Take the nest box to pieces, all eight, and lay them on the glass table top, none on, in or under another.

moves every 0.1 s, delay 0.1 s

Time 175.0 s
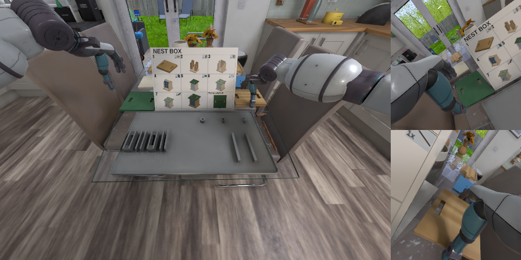C545 R581613426500600503500497600119t521469642i530646643m506646646e634541297 L420563390501598518494518402090t521498653i530387655m506387655e345536268 E500546

Rt500495497i500503497m500503497
Rt500492493i500508493m500508492
Rt500494493i500507494
Rt501499498i499504497m500505496
Rt501501501m500501499
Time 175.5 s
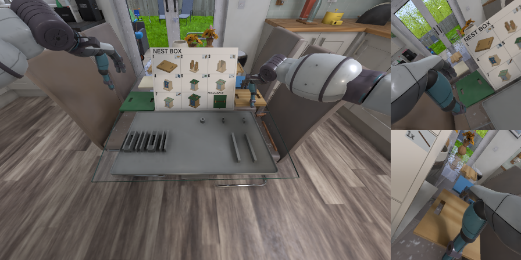C545 R581613426500600503500497600119t521461636i531652637m506652639e634541297 L420563390501598518494518402090t521498653i530387655m506387655e345536268 E500546

hold
hold
R500489500
R500477500
R500468500
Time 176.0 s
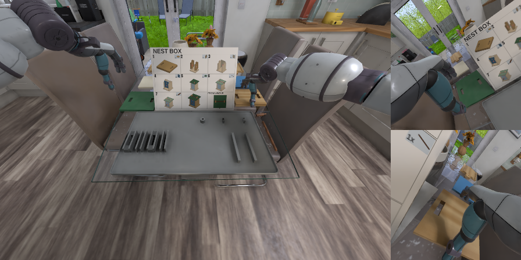C545 R581610426500600503500497600119t522462637i530653637m506653638e634541297 L420563390501598517494518402090t521498653i530387655m506387655e345536268 E500546

R501468498
R502465492e508484493
R503462484501500500500e514481488
R505462471502500500500e523482478
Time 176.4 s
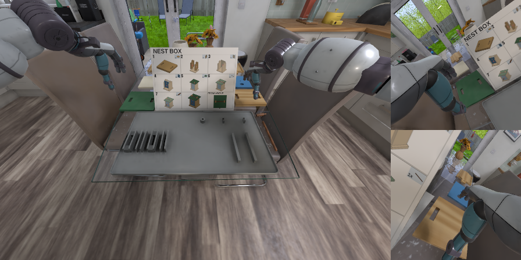C545 R581597424500600503500497600119t522462637i530653637m506653638e636536296 L420564390501598517494518402090t521498653i530387655m506387655e345536268 E500546

R507463459503500501500e531487468
R509463453503500501500e533487463
R509465451502500500500e531488462
R509465452502500500500e527489464
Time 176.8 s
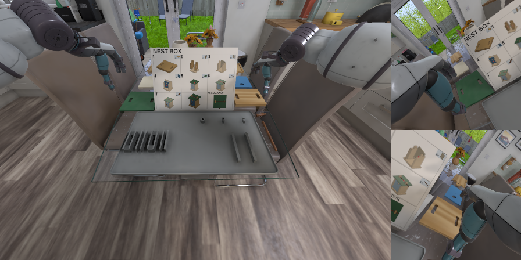C545 R584582409500600508500492600119t522462637i530653637m506653638e647530284 L420563390501598518494518402090t521498653i530387655m506387655e345536268 E500546

R508466452502500500500e526491462
R508465452502500501500e524493462
R508466454502500501500e520493465
R508473461e516494470
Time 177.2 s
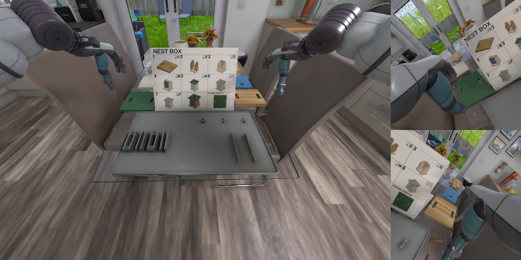C545 R587567390500599513501487599119t522462637i530653637m506653638e658526268 L420563390501598518494518402090t521498653i530387655m506387655e345536268 E500546

R505480472500500500500
R502489485
hold
hold
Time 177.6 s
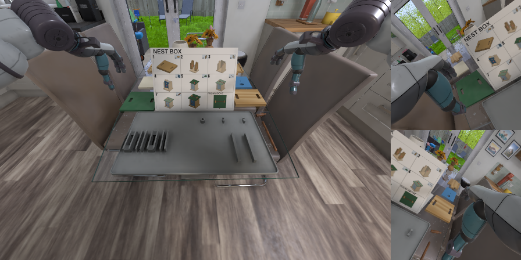C545 R589561380500599514501486599119t522462637i530653637m506653638e663525259 L420563391501598518494518402090t521498653i530387655m506387655e345536268 E500546

hold
hold
hold
hold
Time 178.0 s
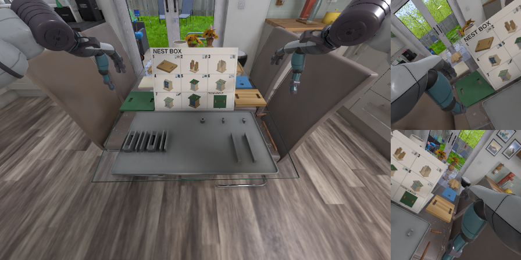C545 R589561380500599514501486599119t522462637i530653637m506653638e663525259 L420563390501598518494518402090t521498653i530387655m506387655e345536268 E500546

hold
hold
hold
hold
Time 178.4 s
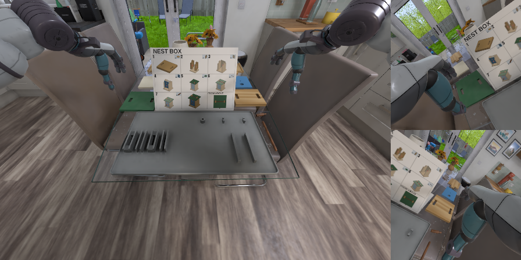C545 R589561380500599513501487599119t522462637i530653637m506653638e663525259 L420563390501598518494518402090t521498653i530387655m506387655e345536268 E500546

hold
hold
hold
hold
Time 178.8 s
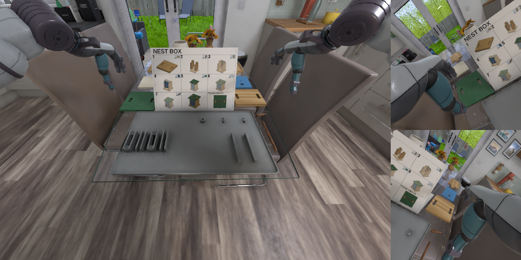C545 R589561380500599513501487599119t522462637i530653637m506653638e663525259 L420563390501598518494518402090t521498653i530387655m506387655e345536268 E500546

done
